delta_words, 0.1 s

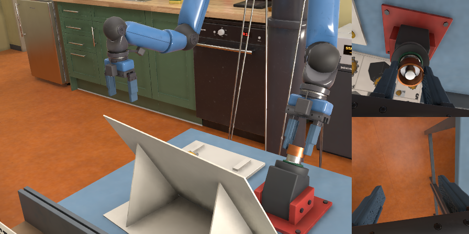R -211 520 1400, 0 100 0, 76 0 -65, 94. L 264 517 956, -33 87 -37, 75 0 -66, 43. Camera 1449, -2 40 92, 100 6 0

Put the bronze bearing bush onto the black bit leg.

R right 0 L left 2 down 4 near 2 tipaway 0 close 9
